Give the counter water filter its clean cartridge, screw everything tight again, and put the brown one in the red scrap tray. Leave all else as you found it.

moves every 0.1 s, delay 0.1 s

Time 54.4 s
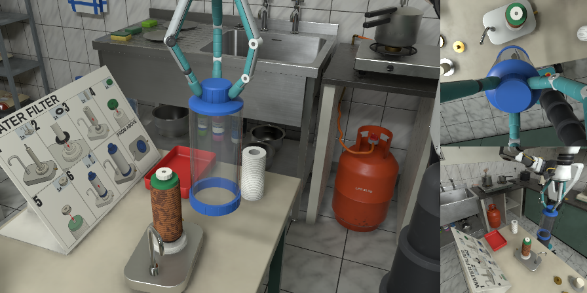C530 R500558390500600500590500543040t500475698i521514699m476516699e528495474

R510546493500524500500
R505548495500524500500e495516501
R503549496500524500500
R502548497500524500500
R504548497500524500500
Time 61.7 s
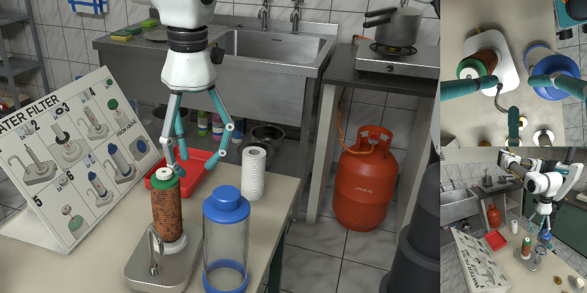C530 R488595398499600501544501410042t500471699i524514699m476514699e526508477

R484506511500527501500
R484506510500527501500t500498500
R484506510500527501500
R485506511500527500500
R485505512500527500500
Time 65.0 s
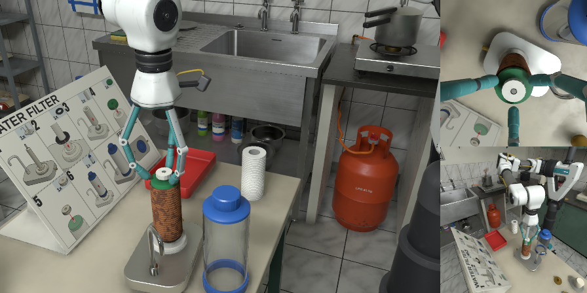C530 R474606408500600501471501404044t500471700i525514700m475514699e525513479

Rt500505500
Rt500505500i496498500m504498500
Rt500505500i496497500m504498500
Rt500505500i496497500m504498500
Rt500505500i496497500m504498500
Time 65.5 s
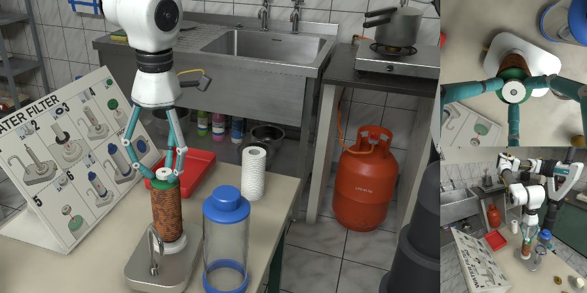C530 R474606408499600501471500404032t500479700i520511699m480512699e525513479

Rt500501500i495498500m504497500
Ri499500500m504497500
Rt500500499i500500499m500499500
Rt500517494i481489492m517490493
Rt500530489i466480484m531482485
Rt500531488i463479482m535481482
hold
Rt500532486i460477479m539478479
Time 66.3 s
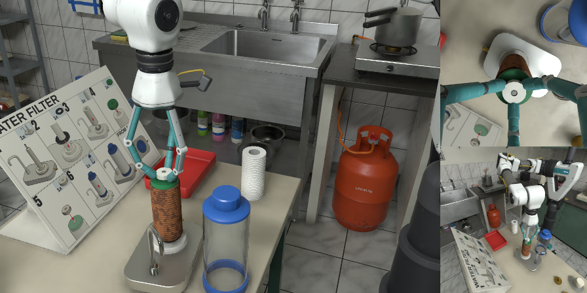C530 R475606408500600501471501404022t500483699i516509699m485509699e525513479

Rt500536485i456475476m544475475
Rt500539482i452473472m548473471
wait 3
R500499498500499501500
R499499498500494501500
R499499498500488501500
R499499498500484500500
R499499498501481500500
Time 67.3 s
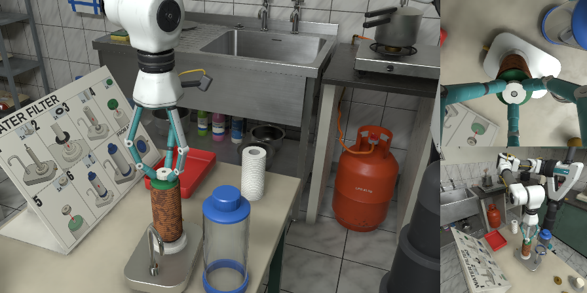C530 R475606408499600500477500403021t500483698i515509699m485508699e525513479

R499499498501481500500
R500499498501480500500
R500499498500480500500
R500499498500478500500
R500499498500468500500
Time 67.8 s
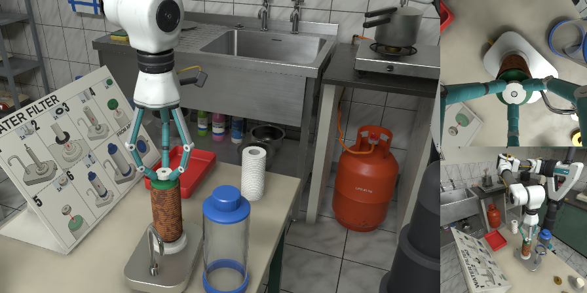C530 R475606408499600501502501400021t500484698i515509699m485508699e525514479

R500498498500457500500
R501498498500447500500t500538483m549474470
R501498498500443500500
R501498498501441500500
R501498498501441500500t500534485i456475475m546475473
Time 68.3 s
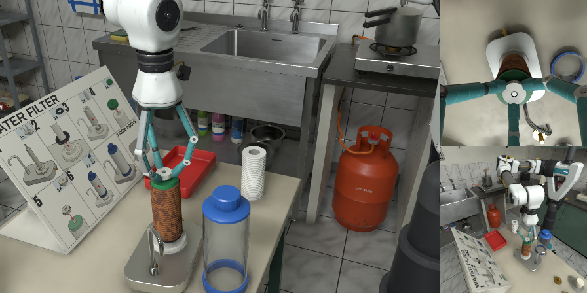C530 R475606408499600500558500419021t500484698i515509699m485509699e525516480

R501498497501441500500t500527490i465480483m538481481
R501498498500441500500t500526491i465481483
R501498498500441500500m537480481
R501499498500441500500i464482483
R501499498500441501500
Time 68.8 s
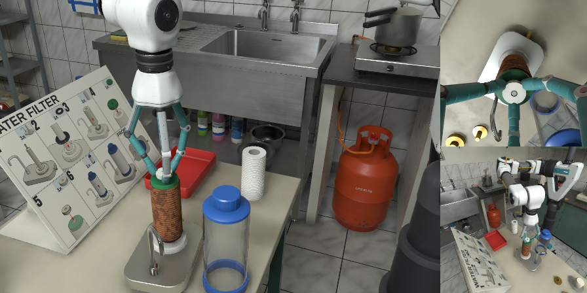C530 R475606408500600500599500483022t500483698i515508699m485509699e525518480

R501499498500441501500
R501499499501441501500
R501498499501444500500
R501498499501458500500
hold
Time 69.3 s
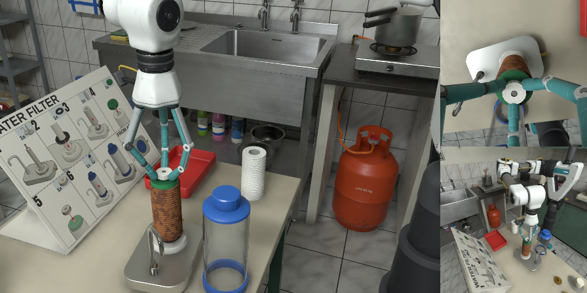C530 R475606408499600500582501557022t500483698i515509699m485509699e525520481

R501498499500489500500
hold
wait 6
Ri464483483m538480480
hold
hold
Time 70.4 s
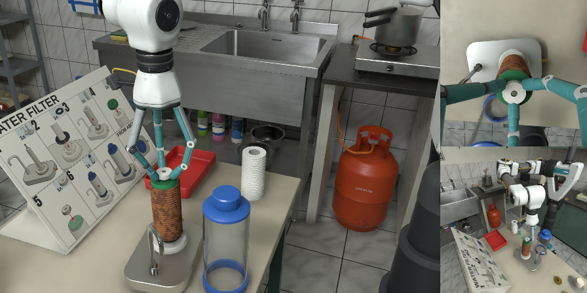C530 R475606408500600499573501568022t500483698i515509699m485509699e525520481

R501498500500480500500
R501497500500460500500
R501498500501443500500
R501498499501436500500t500530488i460480479m543478476
R500498499501433500500t499534486i456478476m547476472
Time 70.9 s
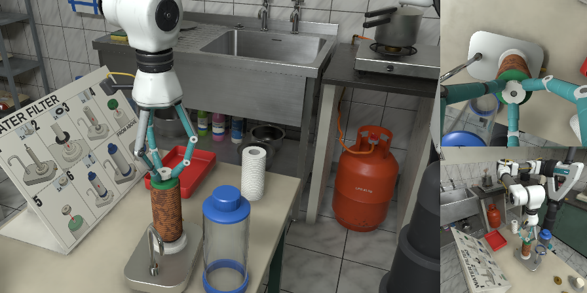C530 R475606408500600499549500587022t500483699i515509699m485509699e525521481

R500497499500433500500t499538483i452476472m551473468e500501500
R500497499500432500500
R500497500500432500500
R500497499500432500500t499537484
R500497499500432500500
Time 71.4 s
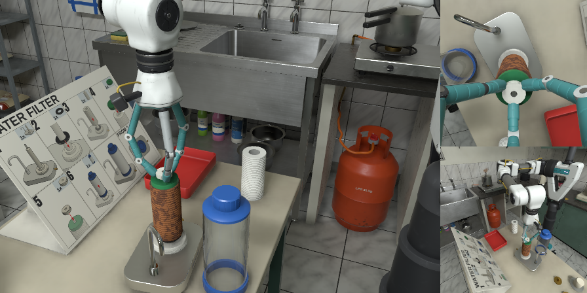C530 R475606408500600500455500589021t500483698i514509699m485509699e525522481

R500497499500432500500
R499497500500432500500
R499497500500432500500
R499497500500432501500
R500497500500432501500
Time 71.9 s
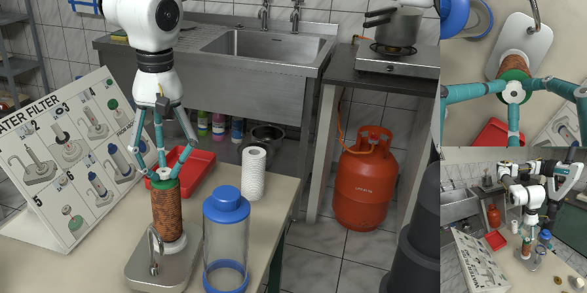C530 R475606408501600500404501529021t500483698i515508699m485509699e525523481

R500497500501436501500
R500497499501452500500
hold
hold
hold
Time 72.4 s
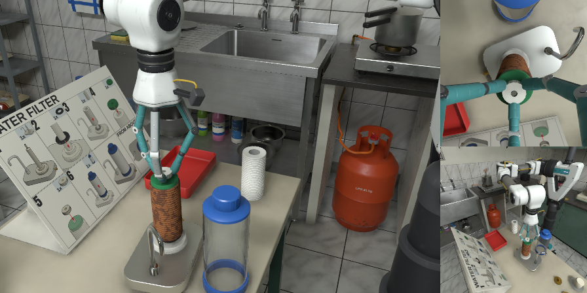C530 R475606408500600501411500455021t500484698i515508699m485509699e525524482

hold
hold
Rt499536485i451477472
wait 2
Rt500519493i473488489m528485487
Rt500501500i500500501m500500501
Rt500499500i501500500m499500500
Rt500499500i501501500m499501500
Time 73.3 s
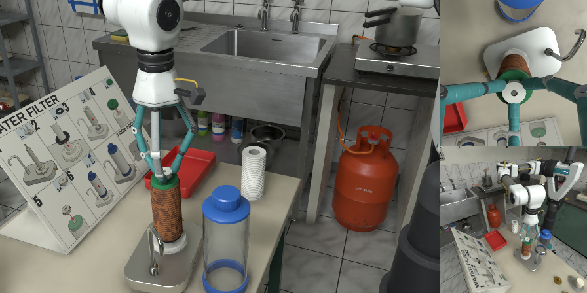C530 R475605409500600501412500453024t500482699i517509700m484510700e525524481

Rt500499499i501501499m499501499
Rt500499499i501501499m498501499
Rt500496500i504503500m496502500
Rt500495500i503503500m496502500
Rt500495501m497502501
Rt500498501
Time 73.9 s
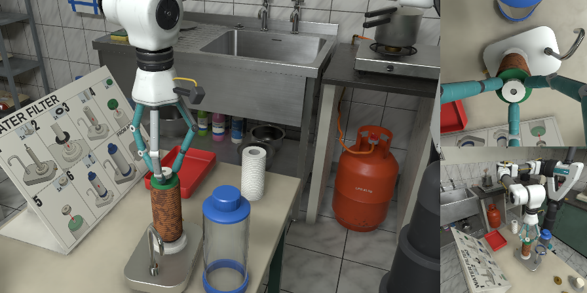C530 R474605409500600501412500453034t500476699i521512699m480512699e525524481

R501500499500511500500t500500501
R501500498500532500500
R501500498500553500500e500497500
R501499498500566501500
R501498499500572501500
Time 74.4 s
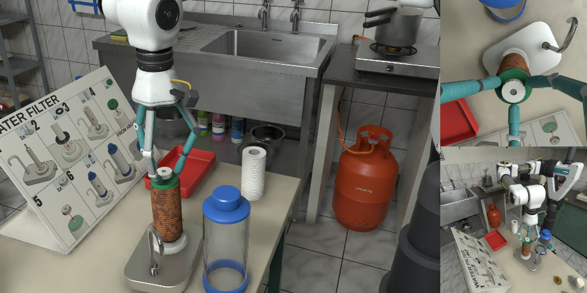C530 R474605409500600501403500476037t500475700i522513699m478513700e525524481

R501499499500574501500
R501499499499574500500
R501499499499574500500e501497501
R501499498499574501500
R502499498500575501500
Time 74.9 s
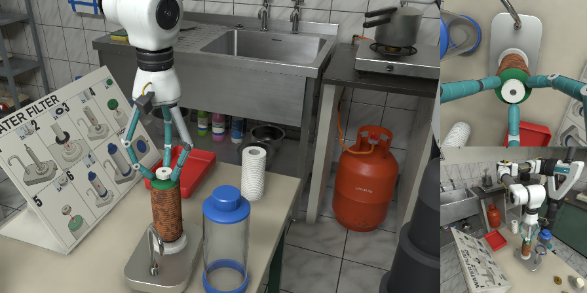C530 R475605409500600500425500567037t500475700i522513699m478513700e525523481

R501498498500575501500
R501499499500575500500
R500500499499574500500
R500500499499574500500
R501499499500574500500
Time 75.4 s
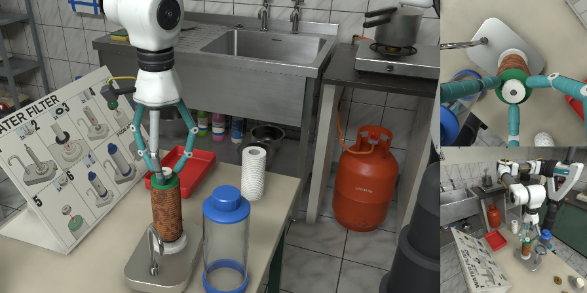C530 R475605409500600500515500599037t500475700i522513699m478513700e525521481

R501499499500575500500e500493499
R501499499500575500500
R501499498500575501500
R501499499500574500500
R501499498500574500500
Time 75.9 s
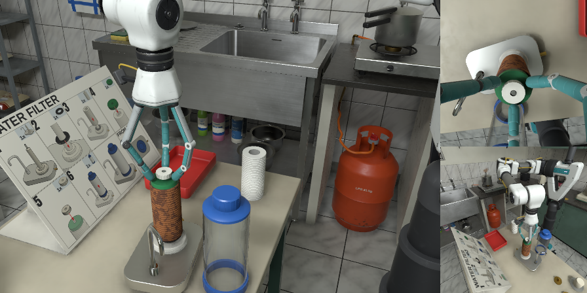C530 R475605408499600500591501541037t500475700i522513699m478513700e525519481

R501499499500574500500
R501499498500574500500
R501499499500575501500
R501499498500575501500e501492499
R501499499500575500500
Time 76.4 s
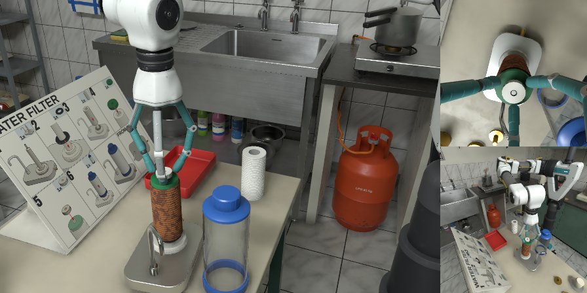C530 R475605408499600500585501447037t500475700i522513699m478513700e525517480

R501499498499574500500
R501499498499574500500
R501499498499574500500
R501499499500563500500
R501499499500542500500
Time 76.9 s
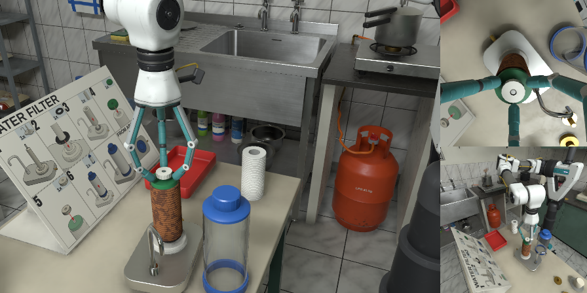C530 R475605408499600500502500400037t500475700i522513699m478513700e525514480

hold
hold
Rt500505500i497498501m504497500
hold
Rt500506500i496498500m504497500
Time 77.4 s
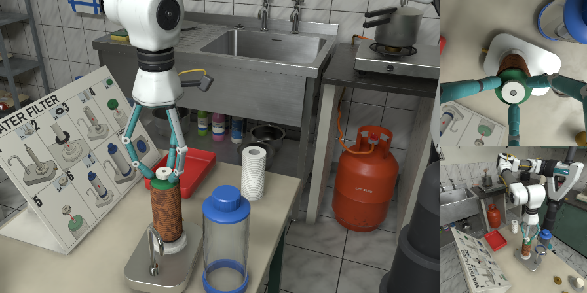C530 R475605408499600501466500406036t500476700i521512699m479513700e525513479

Rt500505500i495497500m505497500
Rt500506500i495497500m505497500
Rt500500499i495497500m501500500
Rt500515494i482490492m518489492
Rt500530487i465480481m536479481
Rt500533487i462478479m540477479
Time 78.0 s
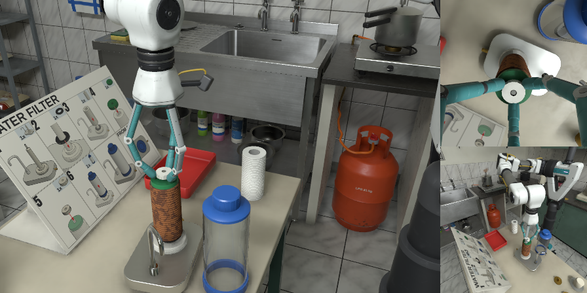C530 R475605408499600501466500406024t500481699i516509700m484509700e525513479

Rt500529489i466481483m536479482
Rt500532487i462479480m540476478
Rt500531487i461480480
Rt500533486i459479478m542474476
Rt500537484i455476474m546472472
Rt500538483i453475472m548470470
R500498498500488500500
R500498499501467500500i452476472
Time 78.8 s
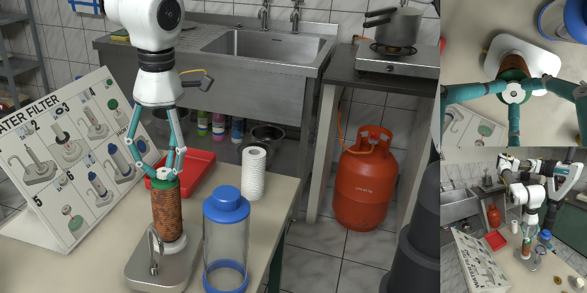C530 R475605408499600501466500406021t500484698i515507699m485509699e525513479

R500498499501447500500
R500498499501434500500
R500498499500428500500
R500498499500426500500
R500498498501425500500e500505501
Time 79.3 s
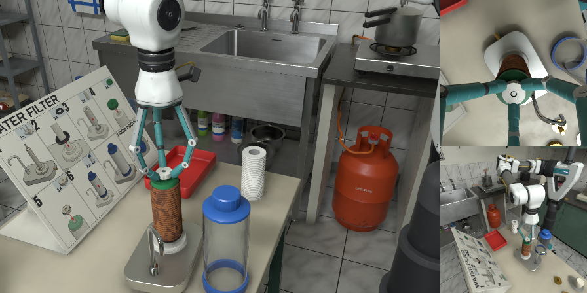C530 R475605408499600501527501404021t500484698i514508699m484509699e525515480

R500498498501425500500
R500498497501425500500
R500498497501425500500
R501498497501425500500
R501497498501425500500
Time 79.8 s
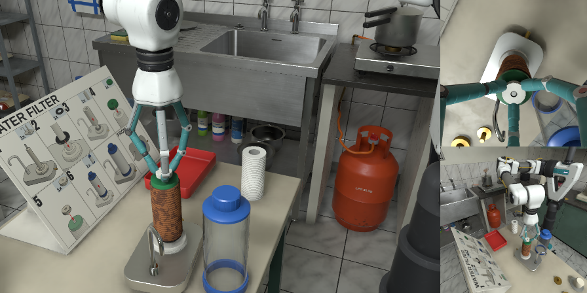C530 R475605409499600500598501480021t500484698i514508699m484509699e525518480

R501497498500426500500
R501497497500426500500i452477472
R501497497500426500500
R501498497501425500500
R501498498501425500500e500502500
